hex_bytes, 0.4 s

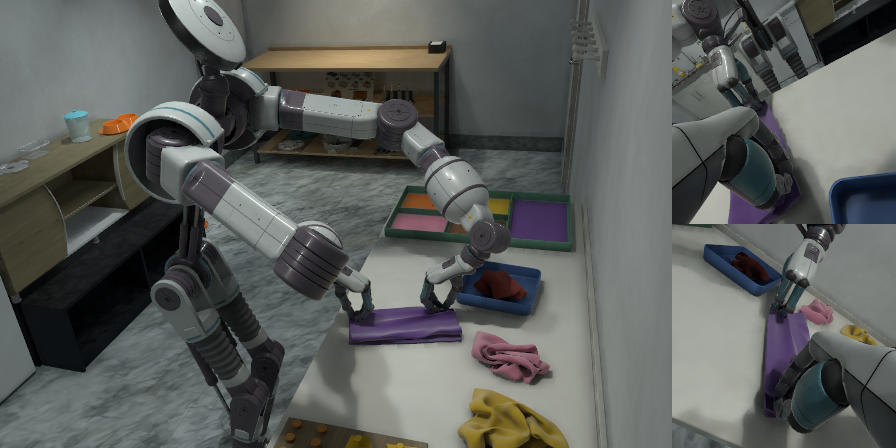R -22 991 1404, 0 100 0, 93 0 -37, 5, tips 22 49 151, 30 74 154, 6 74 154. L 225 990 1410, 0 100 0, 100 0 -6, 1, tips 21 -52 150, 29 -68 152, 6 -77 154. Base. Camera 1024, -3 45 89, 100 7 0

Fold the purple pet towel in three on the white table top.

7FC7C87FB8008008009C57F77848107FF8A08017FC8628087FD84D8018008008009667FC87780580372980E7FF781801800800800
